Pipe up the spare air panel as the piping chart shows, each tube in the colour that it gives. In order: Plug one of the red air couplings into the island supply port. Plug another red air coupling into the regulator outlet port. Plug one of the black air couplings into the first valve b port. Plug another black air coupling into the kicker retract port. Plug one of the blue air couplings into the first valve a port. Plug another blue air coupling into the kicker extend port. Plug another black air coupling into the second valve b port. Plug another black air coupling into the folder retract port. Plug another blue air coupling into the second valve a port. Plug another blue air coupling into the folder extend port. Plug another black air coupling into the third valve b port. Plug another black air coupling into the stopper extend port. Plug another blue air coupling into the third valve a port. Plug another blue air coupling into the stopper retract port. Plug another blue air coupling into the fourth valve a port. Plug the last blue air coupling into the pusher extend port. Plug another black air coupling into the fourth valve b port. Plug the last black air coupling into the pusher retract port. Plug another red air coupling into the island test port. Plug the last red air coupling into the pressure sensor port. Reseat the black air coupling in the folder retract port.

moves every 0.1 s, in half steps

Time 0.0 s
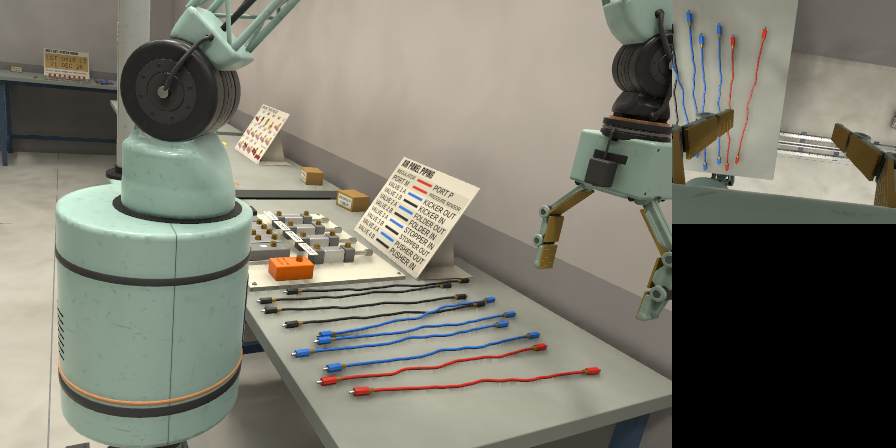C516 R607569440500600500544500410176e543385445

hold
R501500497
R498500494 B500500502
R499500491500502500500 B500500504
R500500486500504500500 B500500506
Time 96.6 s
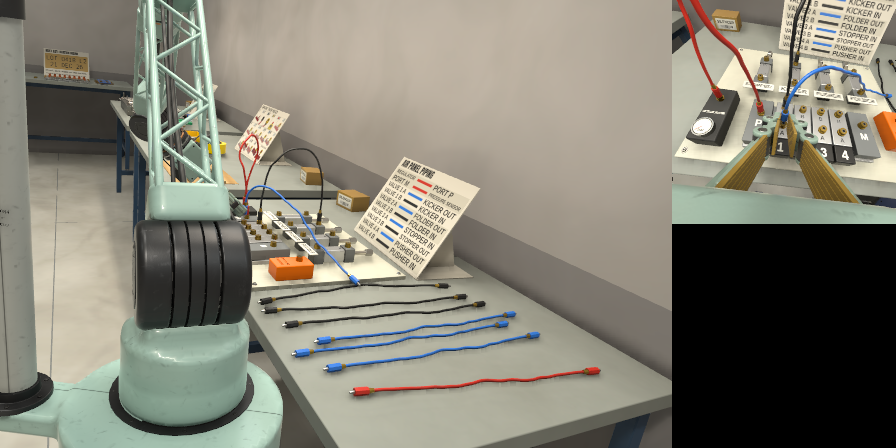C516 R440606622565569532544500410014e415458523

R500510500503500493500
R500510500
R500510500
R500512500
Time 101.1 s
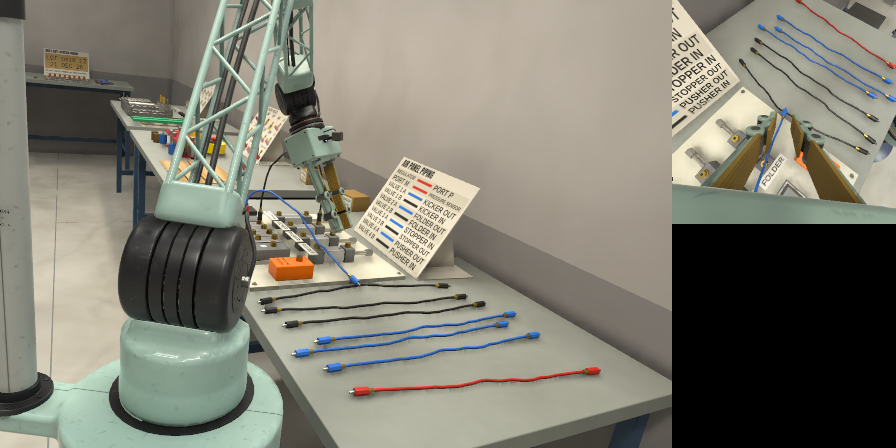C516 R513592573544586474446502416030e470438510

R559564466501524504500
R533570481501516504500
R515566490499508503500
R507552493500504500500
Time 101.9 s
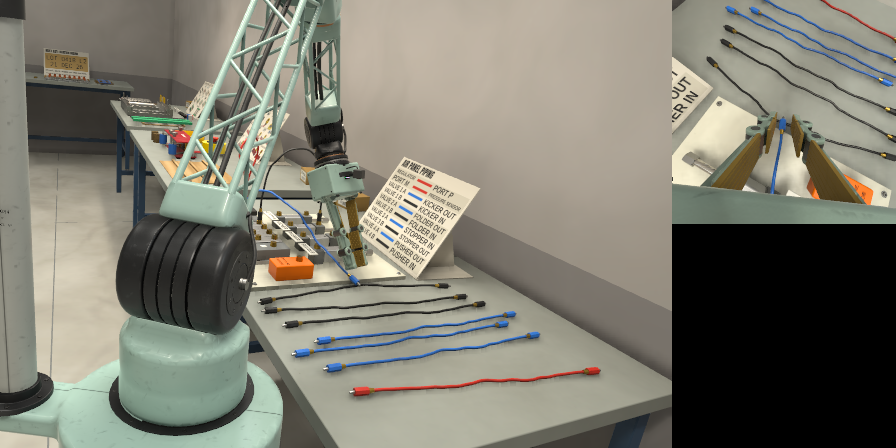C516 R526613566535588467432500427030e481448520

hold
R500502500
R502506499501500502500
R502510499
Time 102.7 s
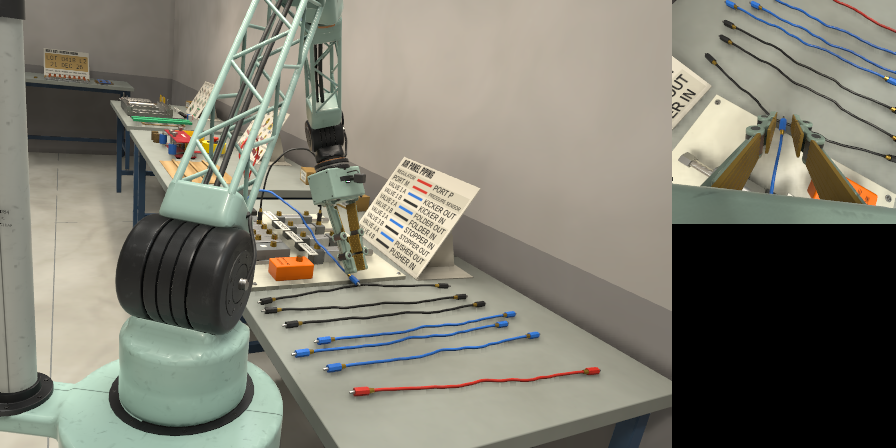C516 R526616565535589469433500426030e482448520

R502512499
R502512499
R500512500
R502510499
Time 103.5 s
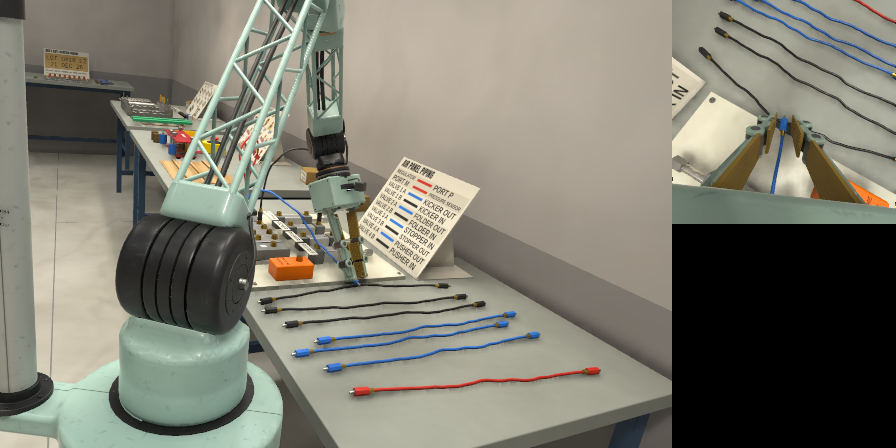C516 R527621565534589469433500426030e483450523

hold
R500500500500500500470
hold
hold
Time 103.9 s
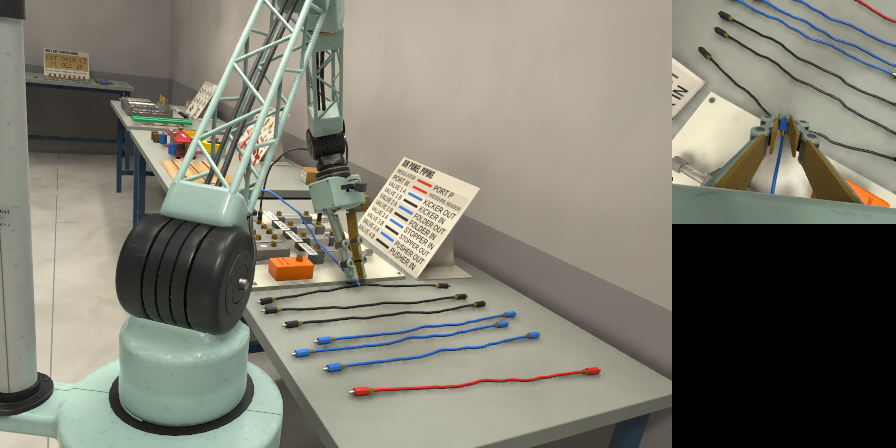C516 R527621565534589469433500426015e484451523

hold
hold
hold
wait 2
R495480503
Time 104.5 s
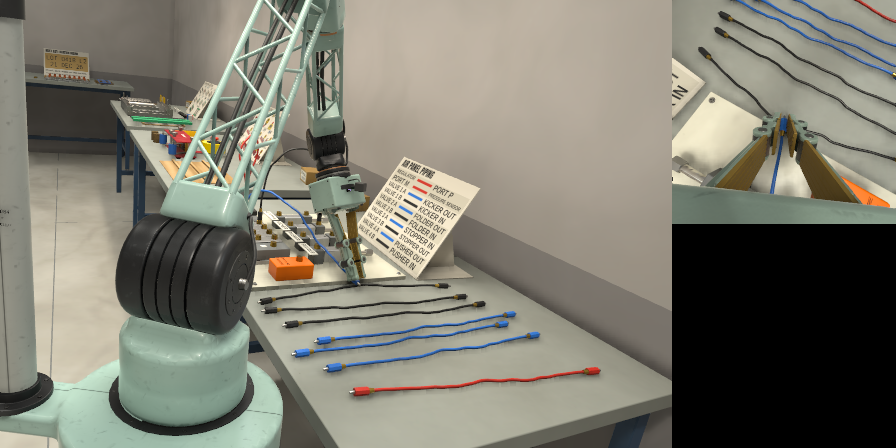C516 R527620565534589469433500426014e484451523

R492458505501500502500
R487434509502498506500
R485420514502498511500
R478404521503496519500
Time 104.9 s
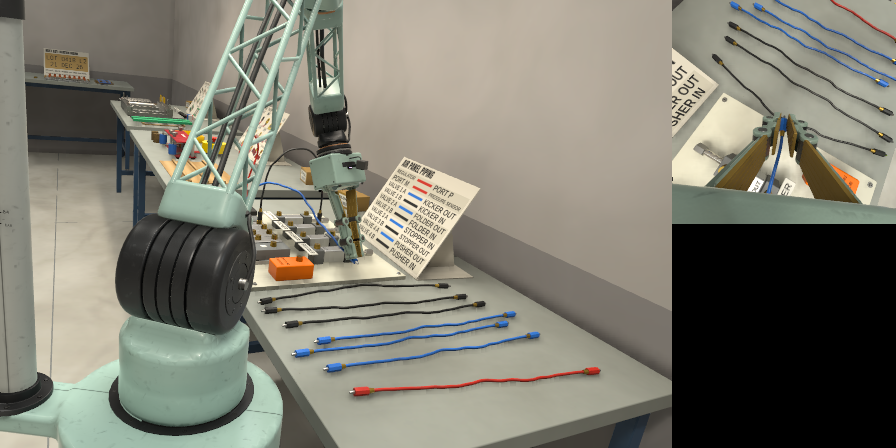C516 R523605567530591472435498424014e481443514

R473400535505492530500
R461416557509490539500
R451440578514488546500
R448468592519486550500
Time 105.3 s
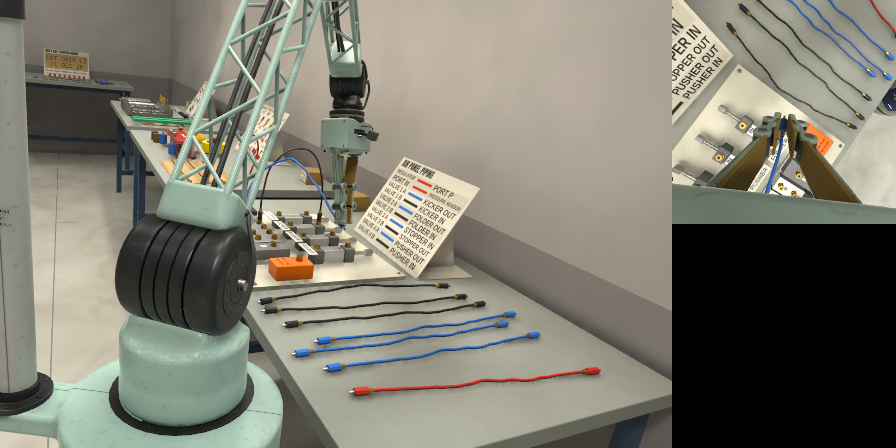C516 R514588581505598481444487418014e484436504

R446484600523484554500
R445500603527484556500
R447506604530484557500
R448510603532486556500
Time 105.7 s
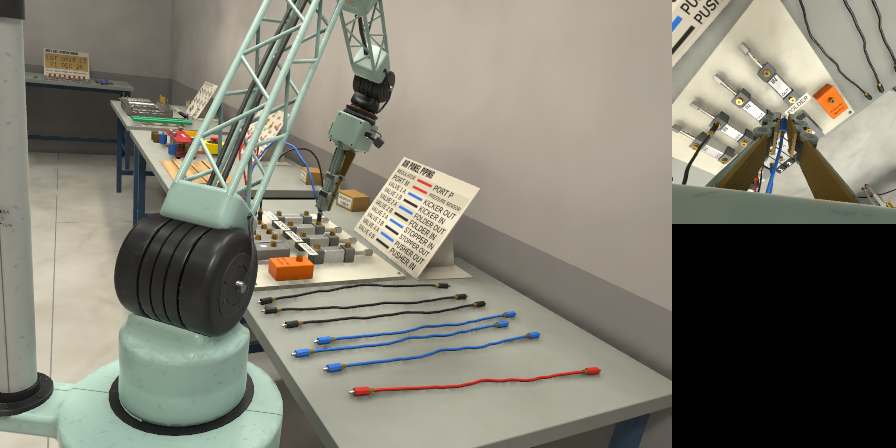C516 R502587603470595495462484409014e493443511

R448512603533486555500
R445516603533488550500
R448518599532492546500
R451524590530496538500
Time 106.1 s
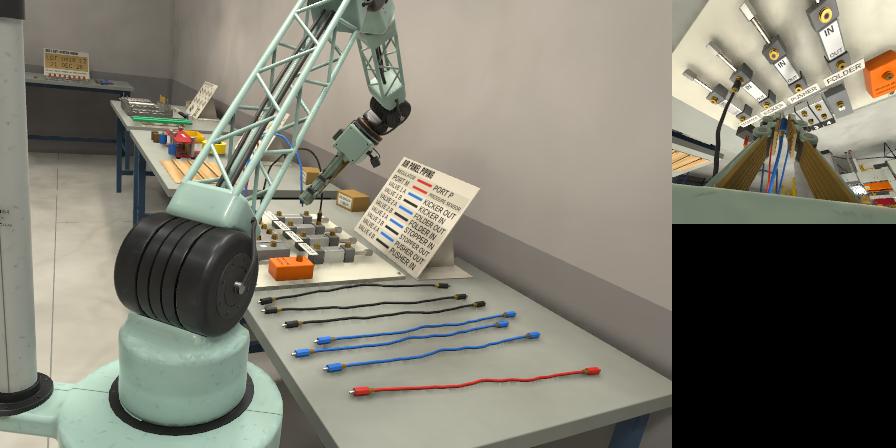C516 R491590622444582507475491404014e503457523

R458530575526498528500
R472542552519502518500
R485550529512504511500
R495546511
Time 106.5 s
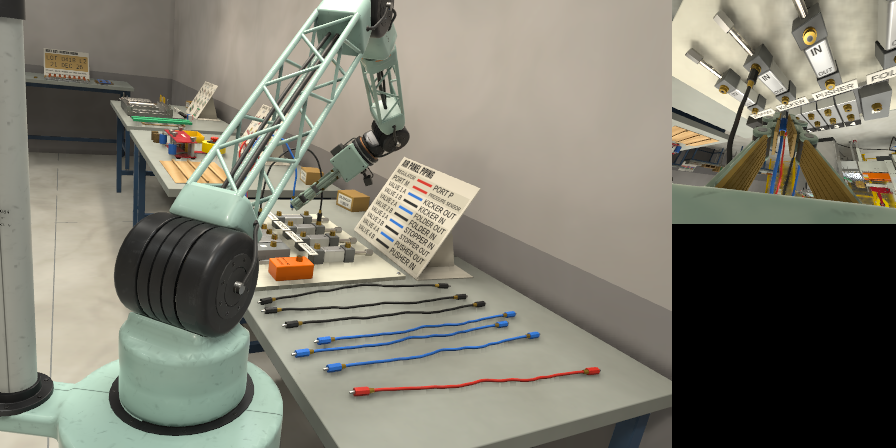C516 R485599634432572516477500403014e507468532

R499536503502502503500
R502520499
R500508500
hold
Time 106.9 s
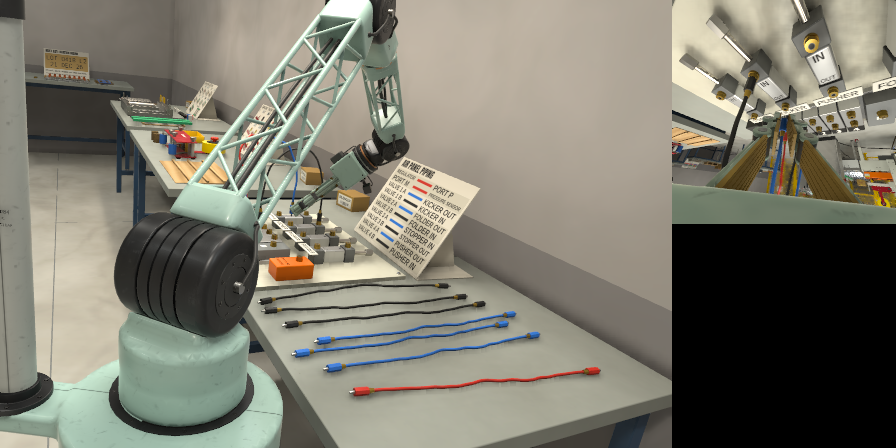C516 R485603634431571517476500403014e508471534

hold
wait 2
R500502500
R500506500
R500510500
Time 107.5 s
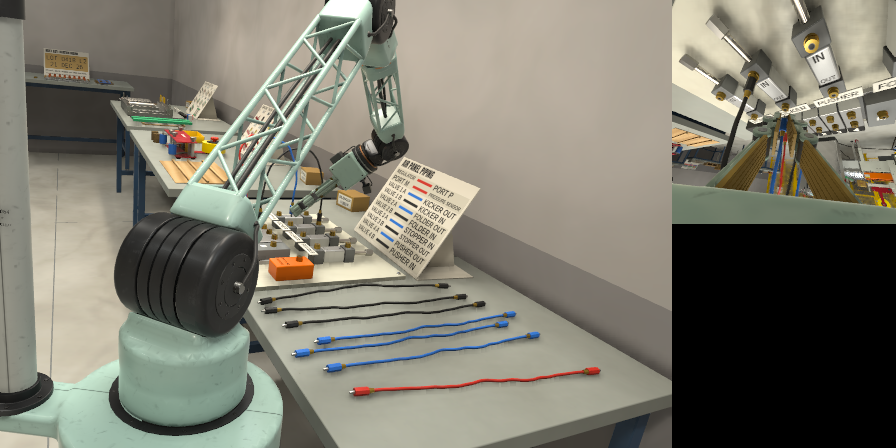C516 R485604634431571517476500403014e508471534

R500510500
R500510500
R500512500
R500512500
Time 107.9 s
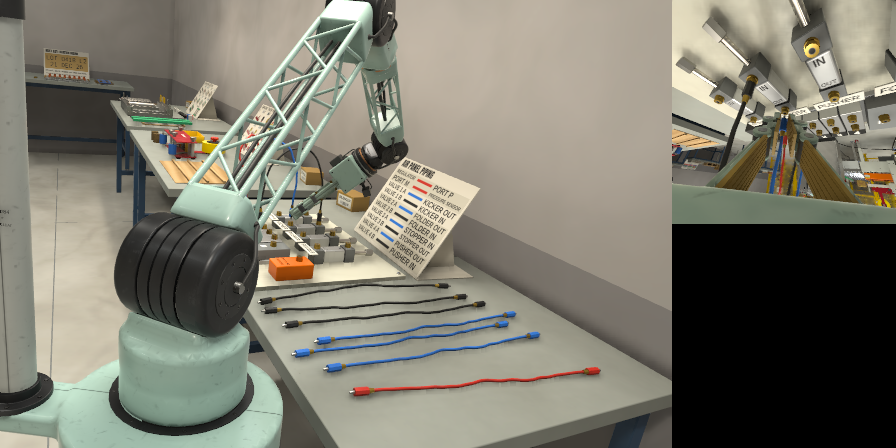C516 R485606634431571517476500403014e508472535

R500512500
R500510500
R500512500
R500514500
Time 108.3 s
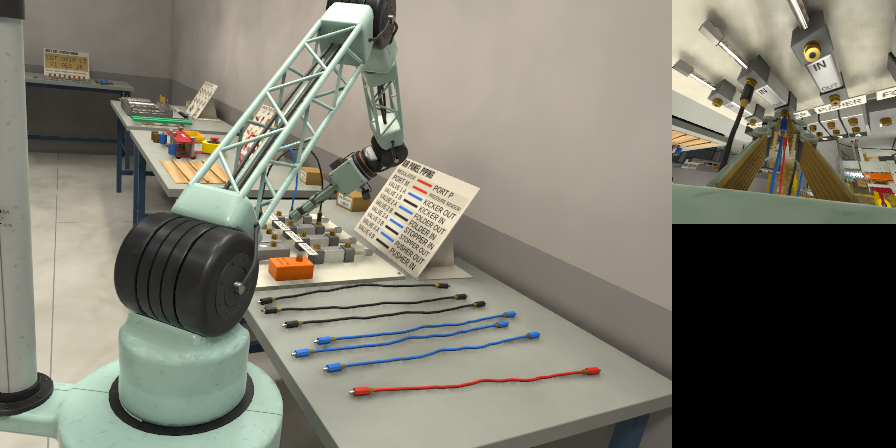C516 R485608634431570517476500403014e509473536

R500518500
R500520500
R500520500
hold
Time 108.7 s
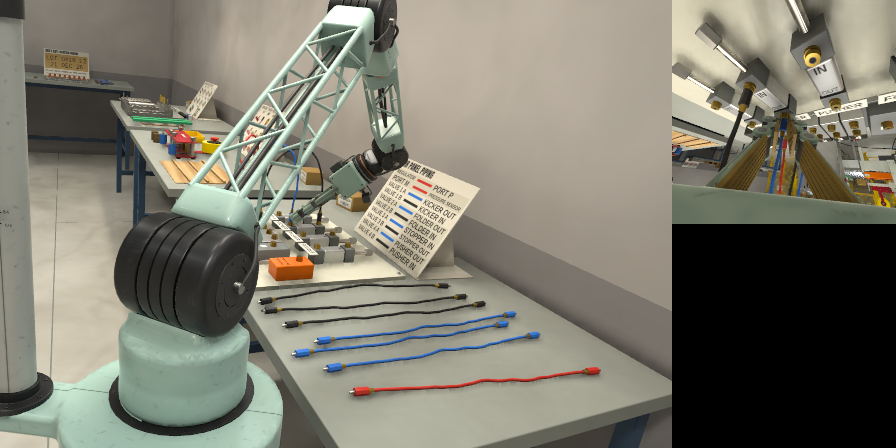C516 R485609634430570517476500403014e510474536

hold
R498504501
R498498501
hold
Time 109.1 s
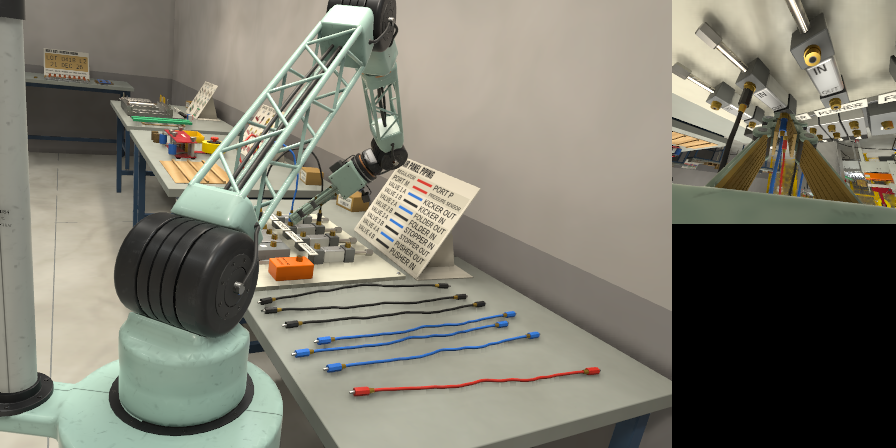C516 R485609634431571517476500403014e509474536

R500498500
hold
hold
R500498500500500500511
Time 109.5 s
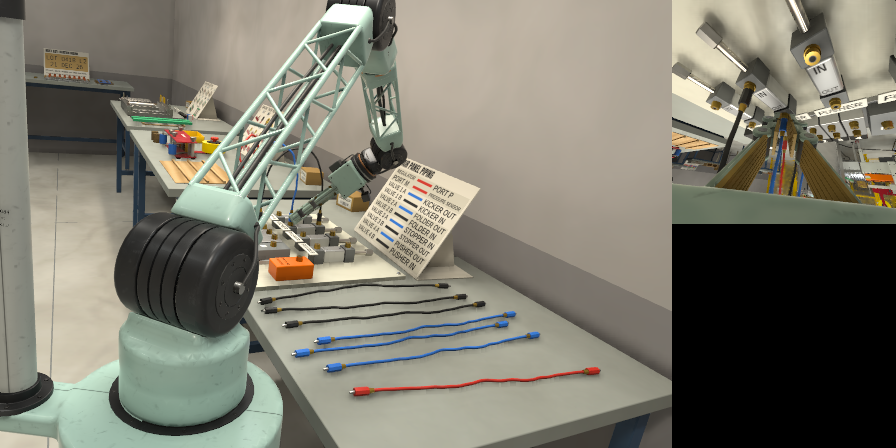C516 R485609634431571517476500403014e509474536

hold
hold
hold
R508492497
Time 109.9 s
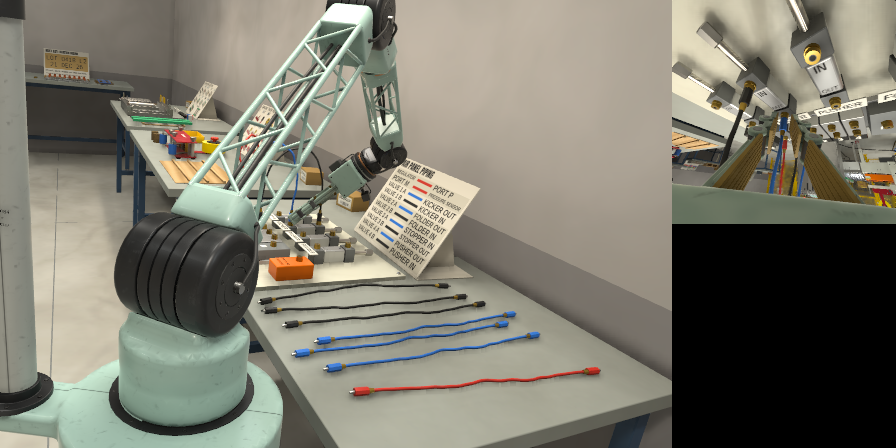C516 R485609634432571517476500403025e509473536

R521476496
R534458487
R546446475500498500500
R543446448500492500505
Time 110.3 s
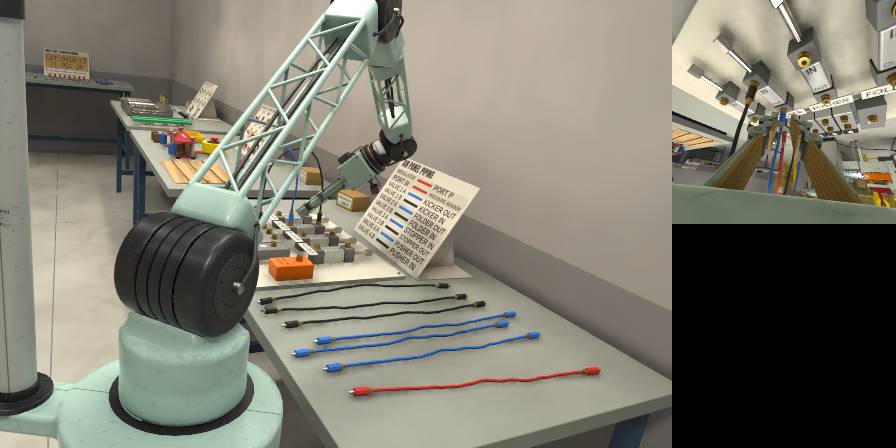C516 R492601631432571517476500403025e512469531

R527456413498482501500
R509472389496476501500
R499484381494472499500
R492492378494468499500
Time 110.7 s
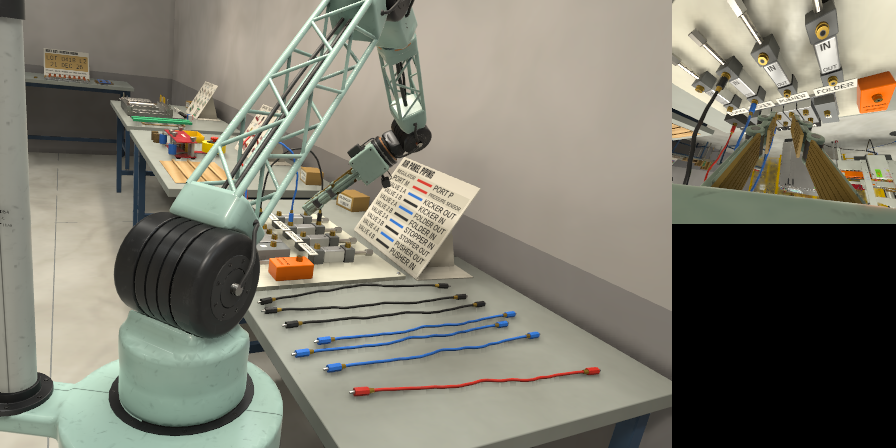C516 R495594609430571507490501400030e513459521

R488498376494466499500
R484498377496464498500
R485498378497462499500
R485498378497460499500
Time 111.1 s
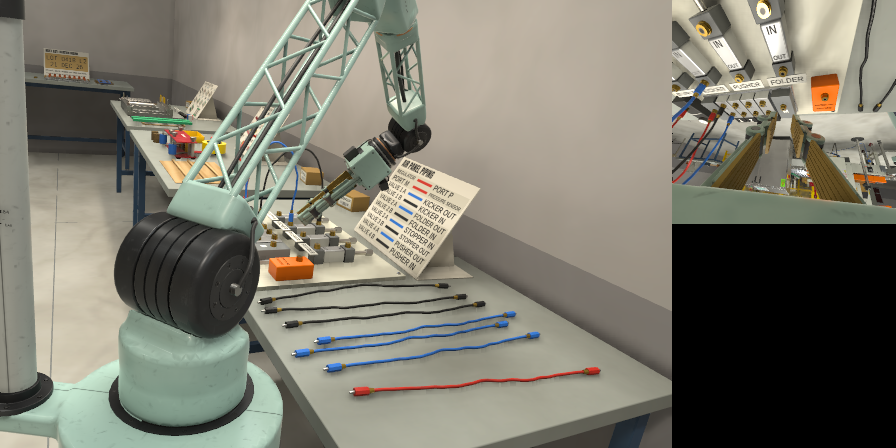C516 R492593582431572492513502401030e511451513

R485498378494460499500
R484498377494462499500
R485502378494462499500
R482508378493462500500
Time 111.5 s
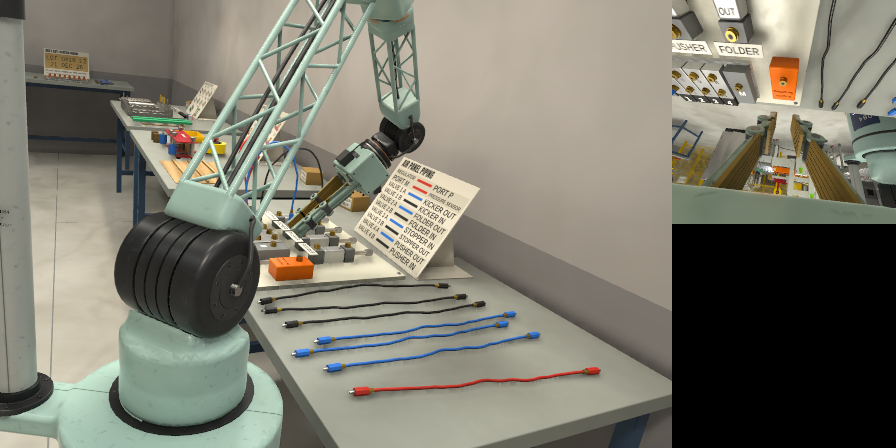C516 R489593555436573476538503408030e507444506

R480518382493464500500
R477534393494468502500
R476552413494472502500
R478566440494478499500
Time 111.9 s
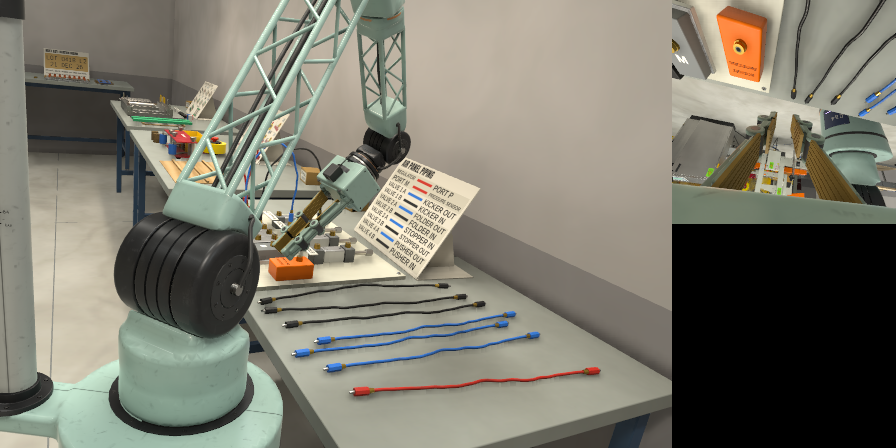C516 R484600532441571461557502418030e504442505

R480570465496484498500
R482564483498488497500
R487552492
R493532493
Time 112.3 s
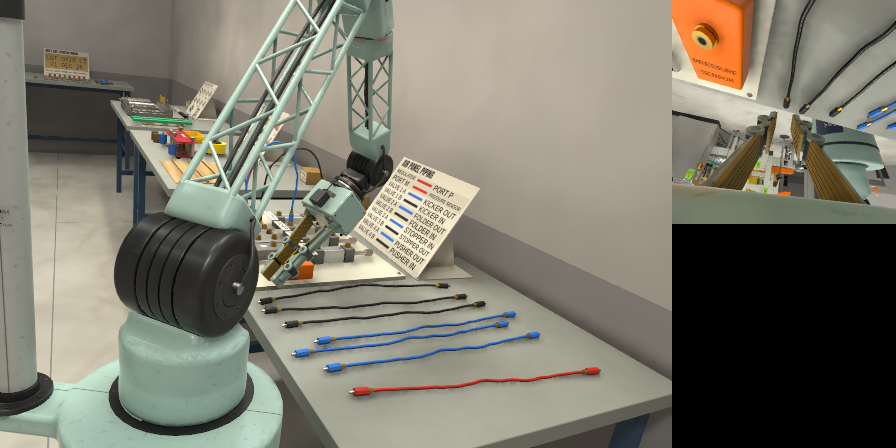C516 R480614527445571455563500423030e504450515

R498514497
hold
hold
hold
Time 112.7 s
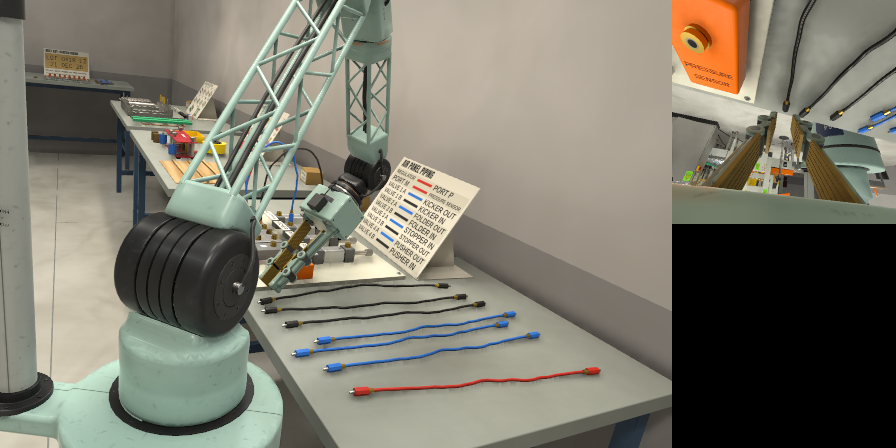C516 R480616527446571455563500423030e504450515

R497512495502502499500
R492526491
R492530491502502499500
R494526494
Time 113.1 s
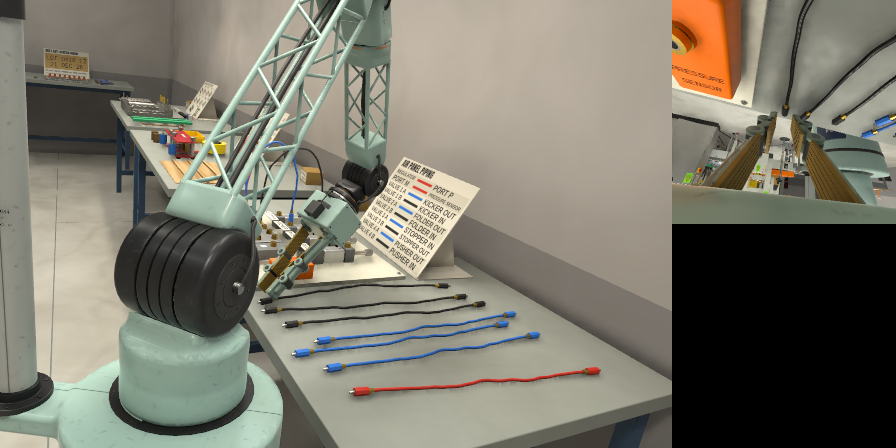C516 R478620525446572456563500422030e505452517

R495518496
R497512499
hold
R500502500
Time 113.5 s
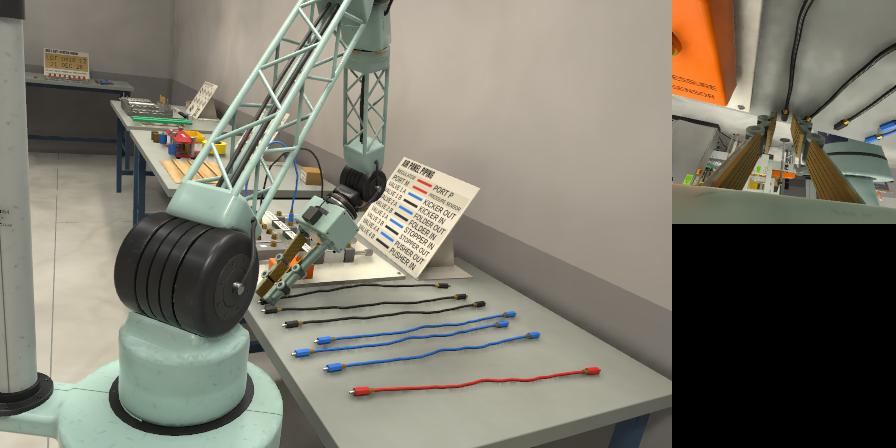C516 R478623525446572457562500422030e505454519

R500500500500500500470
R500500500
hold
hold
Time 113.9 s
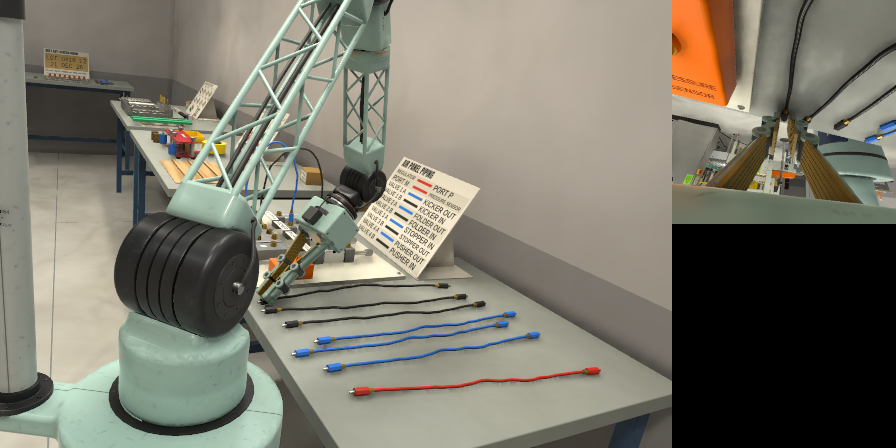C516 R478623525446572457562500422014e505454519

hold
hold
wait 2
R500478500
R500454500
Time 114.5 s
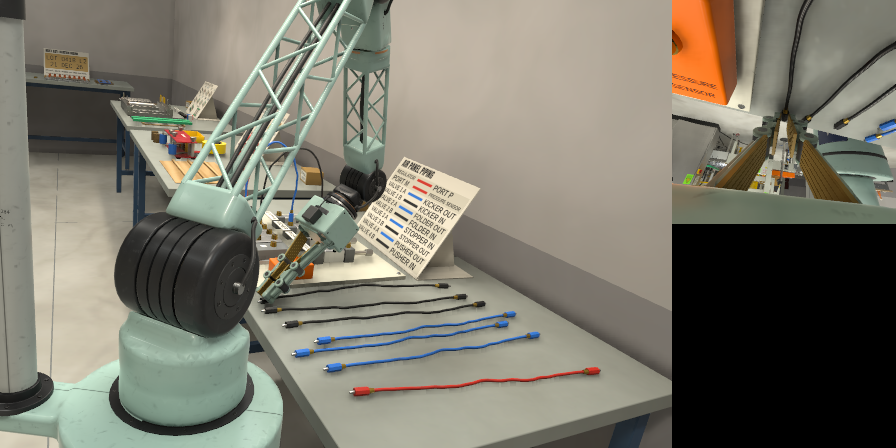C516 R478621525446572457562500422014e505452518

R497430502501500494500
R493414507501498490500
R483402518502496482500
R476400530503496476500
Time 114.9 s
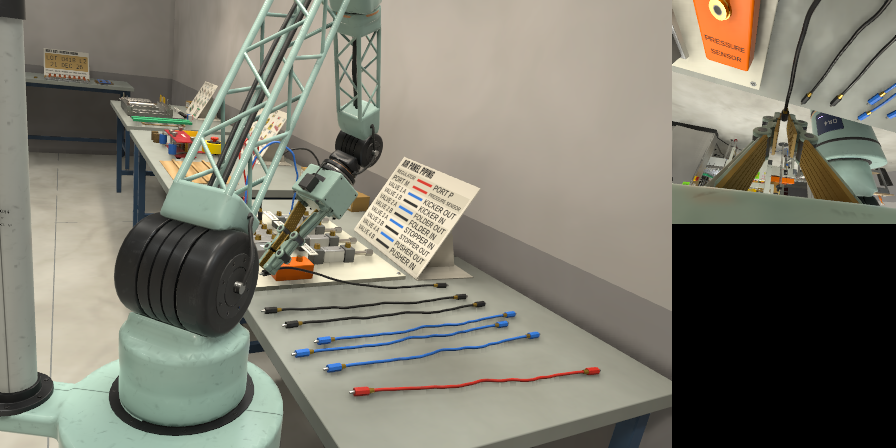C516 R476603527453578459563497422014e494437503

R469400540506496472500
R465402545509496470500
R461406550514498467500
R460414555517500465500
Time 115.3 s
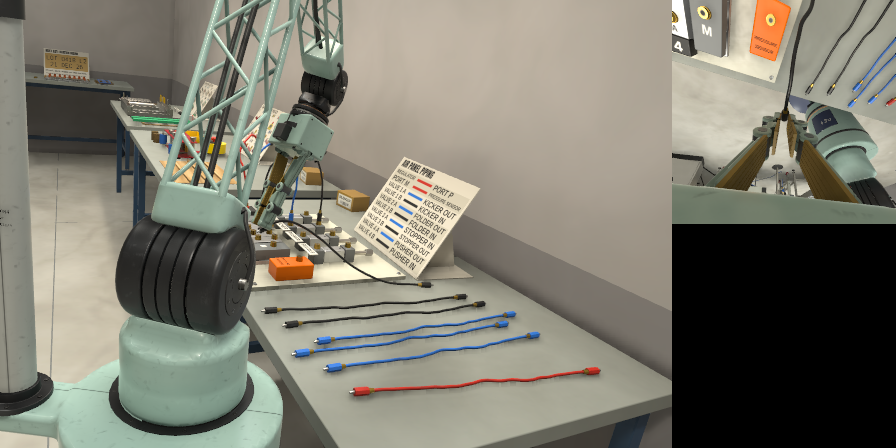C516 R470584535472588463563488423014e474423484

R461424564522500464500
R463448579527498461500
R465468592530500459500
R468496605533500459500
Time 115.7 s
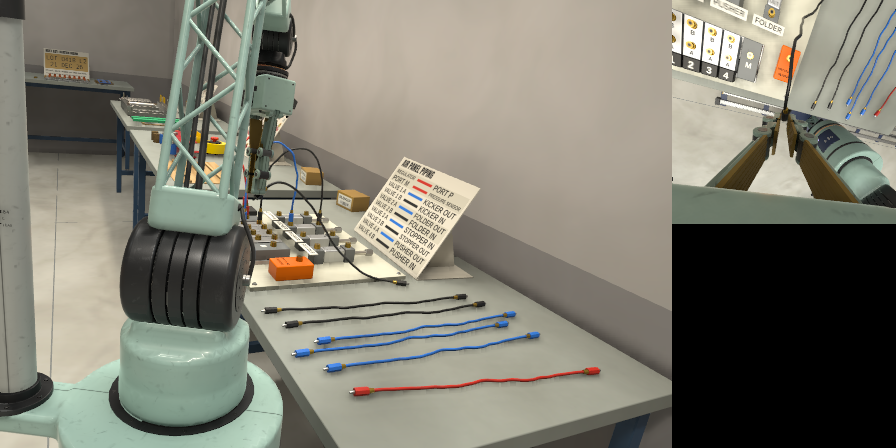C516 R461569553504598481558483420014e459418473

R474520610536498457500
R480540611539496458500
R483550605539496460500
R486554603539494465500
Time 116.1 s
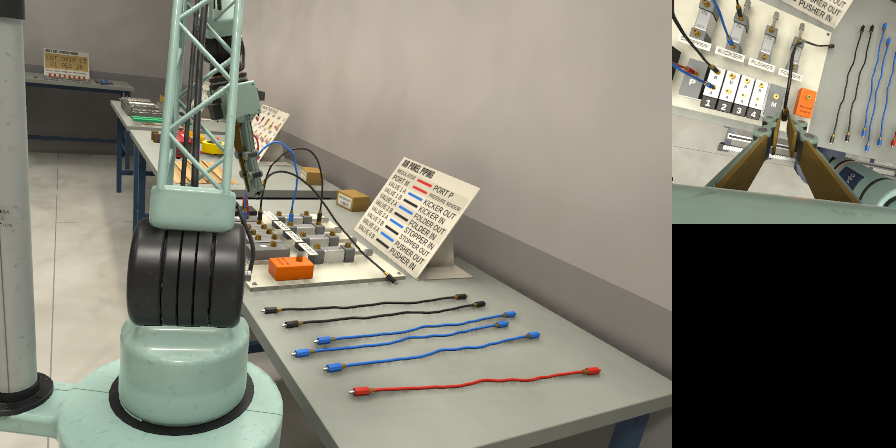C516 R456576577534594504553484417014e446423483

R487556604538492468500
R492556604536490471500
R497556605537488476500
R503554599533488481500
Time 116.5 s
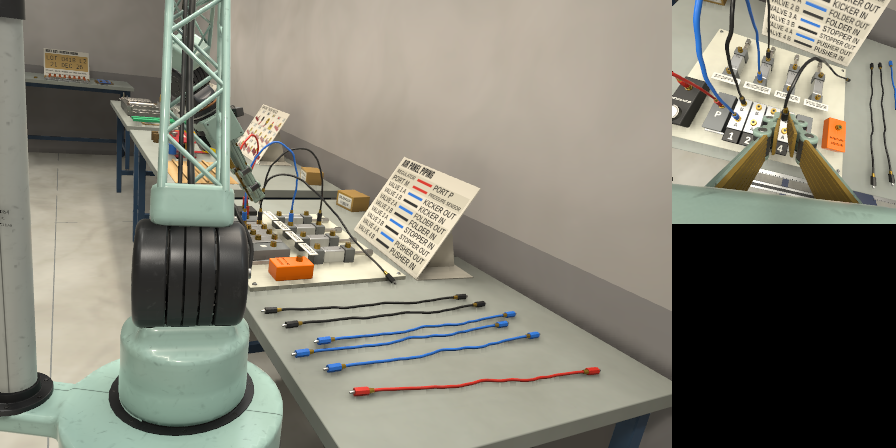C516 R455587599552581526554492416014e434433499

R506550589528490484500
R510550570521492488500
R507552548514492493500
R505548523
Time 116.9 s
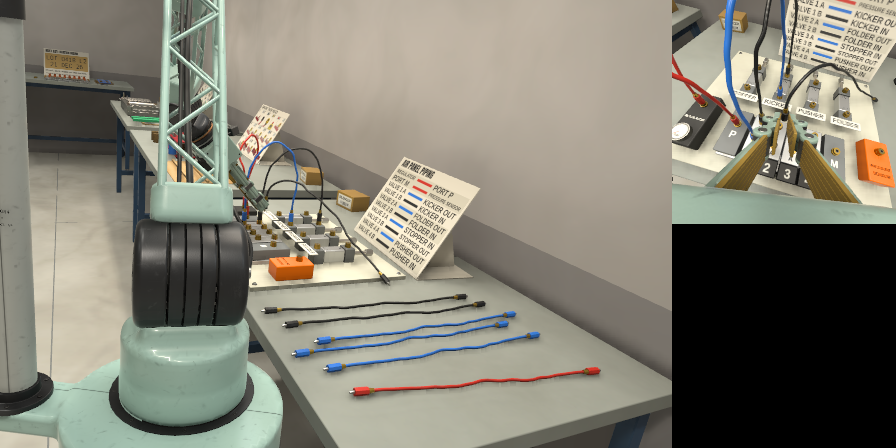C516 R456597614557573539557499418014e429444513

R503542508503496498500
R503528501
hold
hold
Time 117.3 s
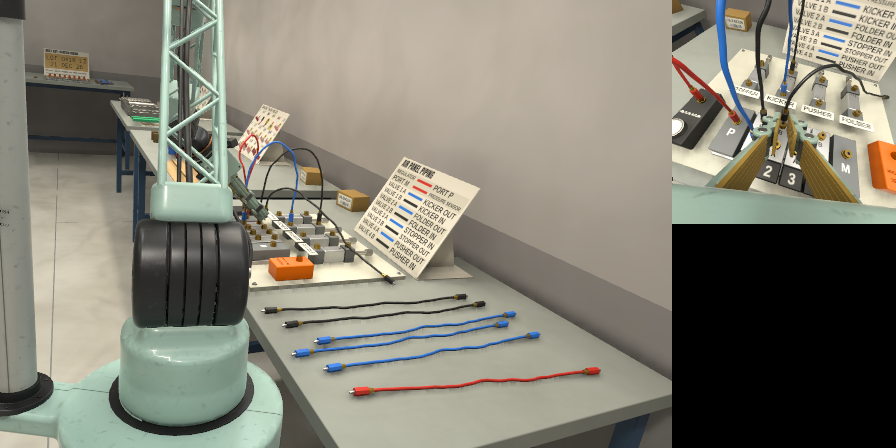C516 R456604616557570542559500419014e428447517

hold
hold
hold
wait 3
R500504500502500499500
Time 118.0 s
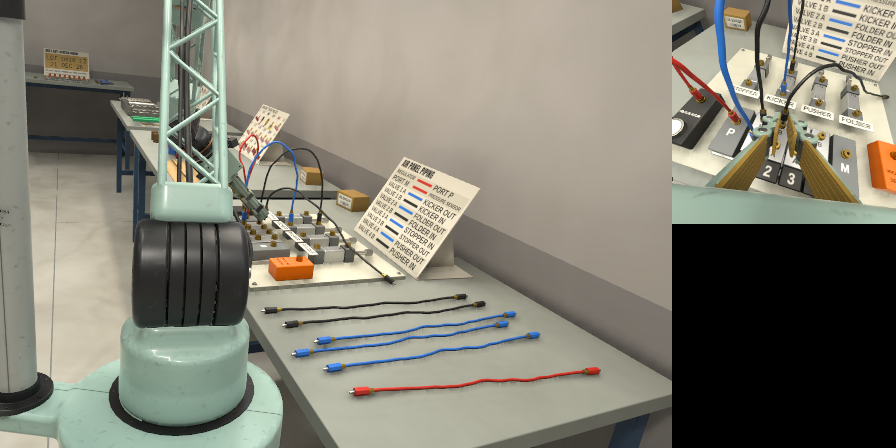C516 R456604616557571542559500419014e428447517

R500508500504500495500
R500510500504500492500
R497510499504500492500
R497512499504500495500
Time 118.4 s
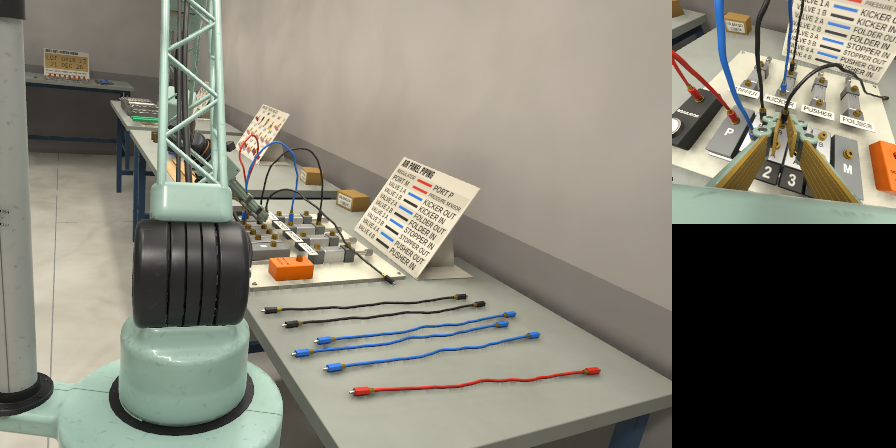C516 R456606616560567544559500419014e426450519

R500512500
R500512500
R500510500
R498512501
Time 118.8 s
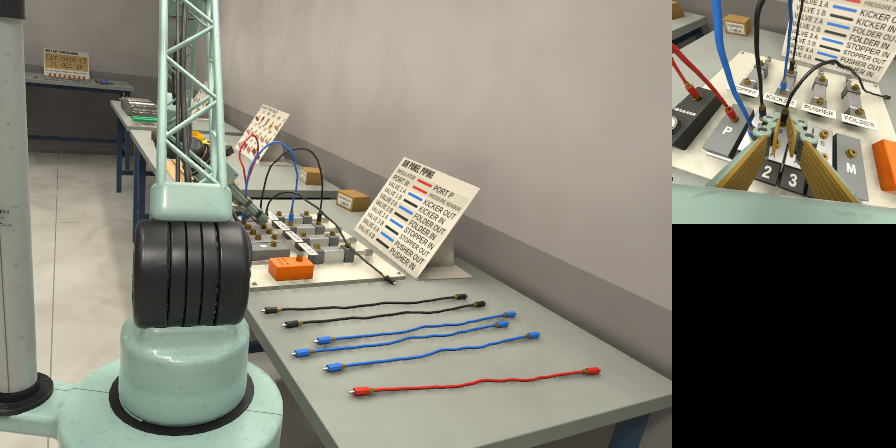C516 R457608616561566544559500419014e424452520

R498514501
R498518501
R500518500
R500518500
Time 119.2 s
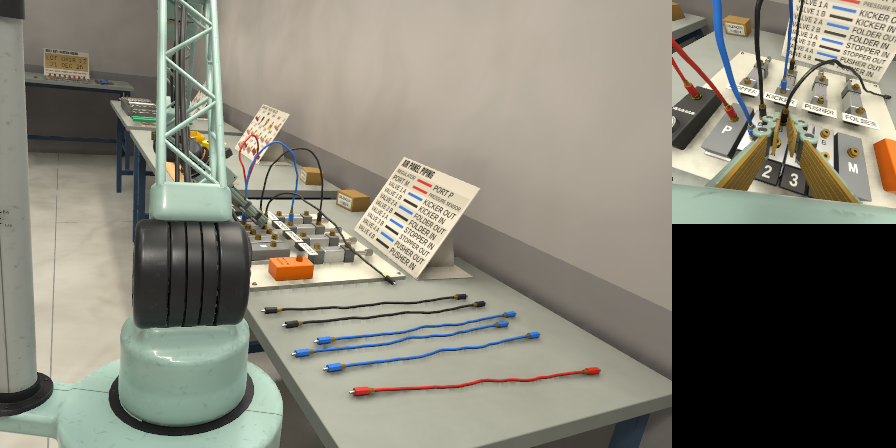C516 R456610616561565545559500419014e423453522

hold
hold
R500502500
R500498500
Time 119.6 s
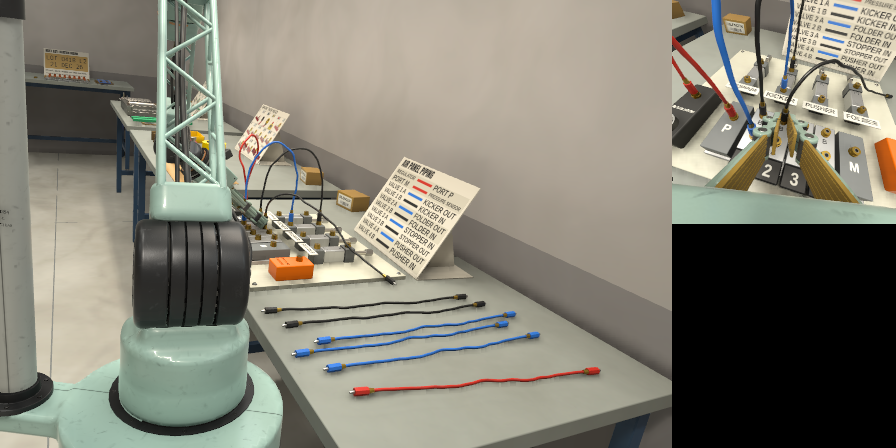C516 R456610616561565545559500419014e424453522

R500496500
hold
hold
hold
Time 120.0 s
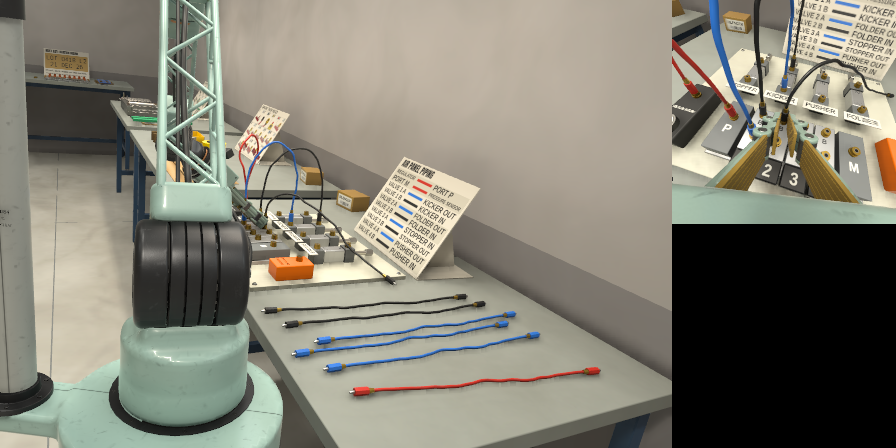C516 R456610616560566544559500420014e424452521

R500500500500500500500
hold
hold
hold
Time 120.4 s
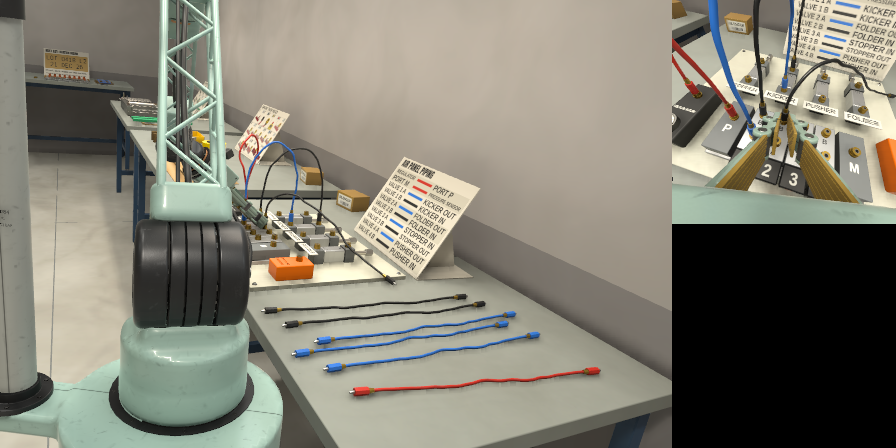C516 R456610616560566545560501420014e425452521

R500500500498502501511
hold
hold
hold
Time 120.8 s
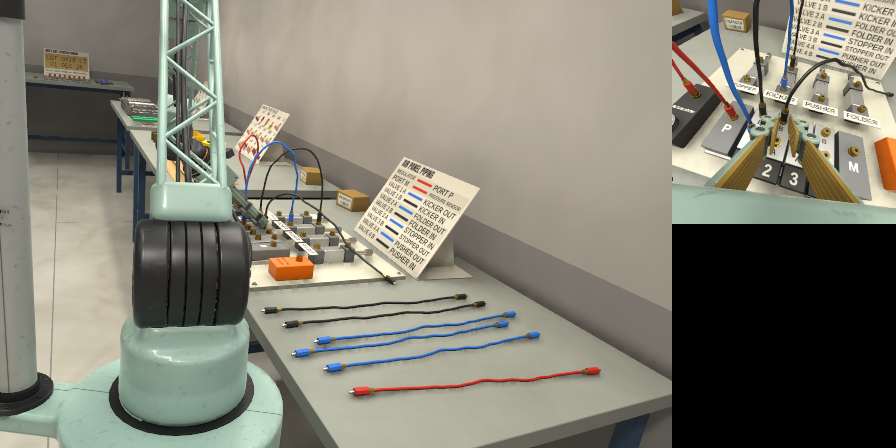C516 R456610616560567544559500419025e425452521

hold
R491488494
R481472486499500498500
R474452474
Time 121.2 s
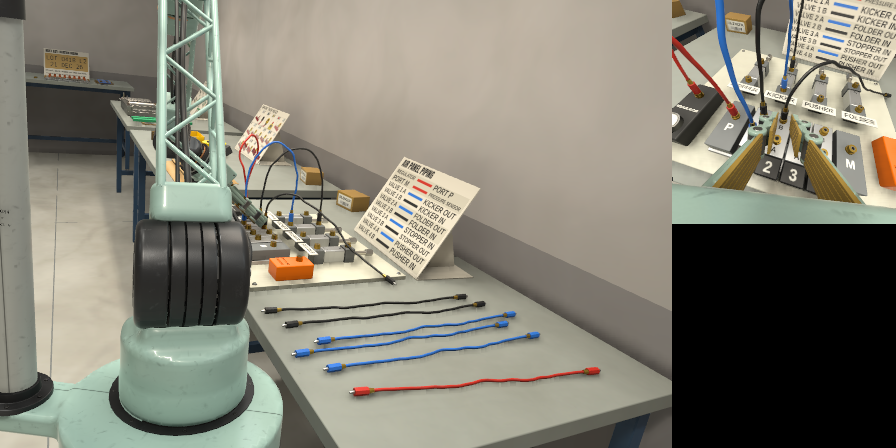C516 R454607614560567544559500420025e424450519

R475442462500504500505
R513446451501514502500
R566460447499526503500
R603476454500536507500
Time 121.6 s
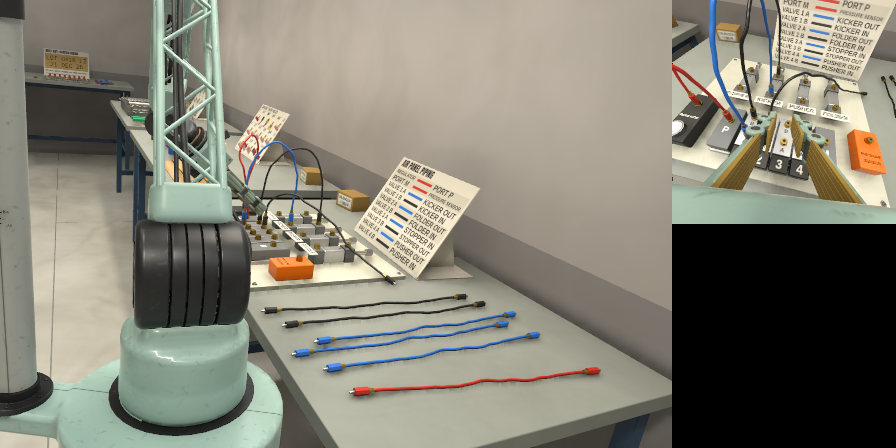C516 R458596605563567539552502414030e426442509

R613484457501540509500
R618490461501544509500
R619494463502546511500
R619494463505546511500
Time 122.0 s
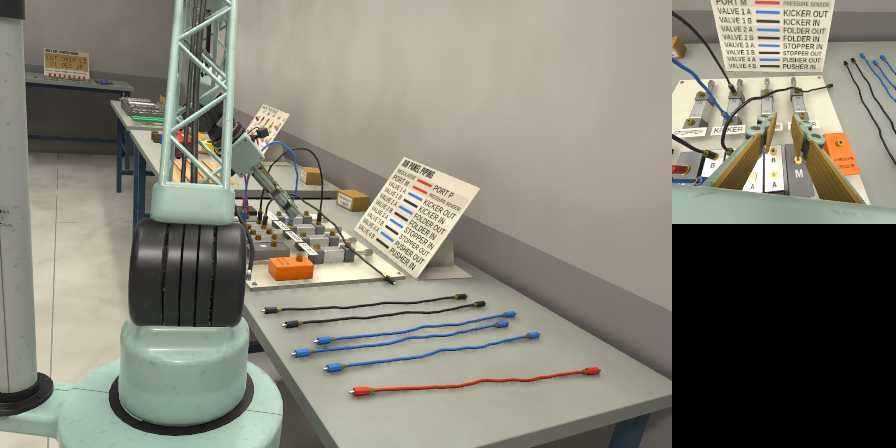C516 R482593596566572521523507403030e441438508

R622494463508548512500
R621494461508548512500
R619494463508548512500
R619494463508546512500
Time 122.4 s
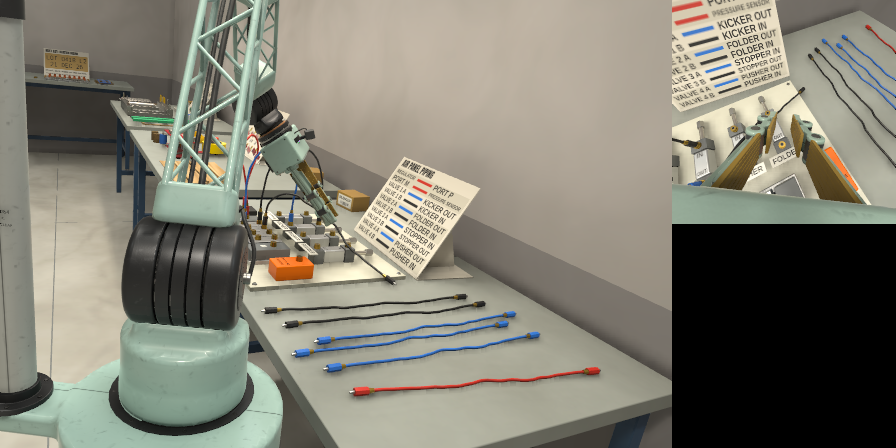C516 R509592587562578502486514402030e458436508

R619498463508544509500
R619506463508542509500
R616518462507538507500
R602536466505532508500
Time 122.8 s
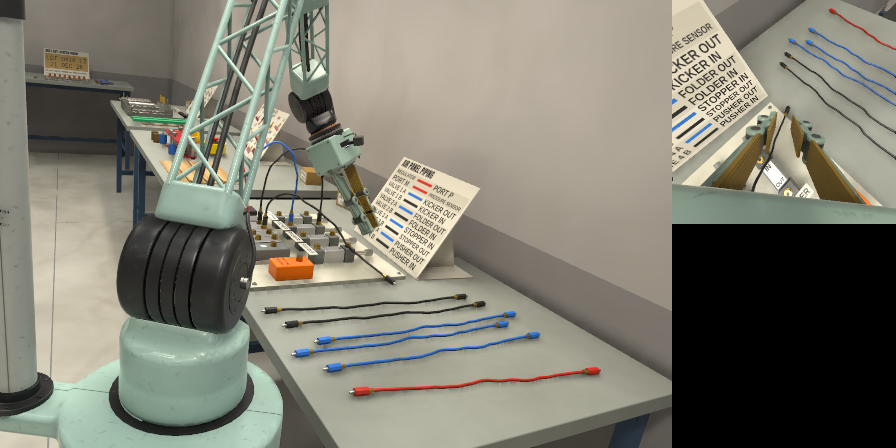C516 R535593579553584489454517413030e476437508

R579556474504526507500
R552566485505520504500
R528570491505514504500
R513560494502506503500
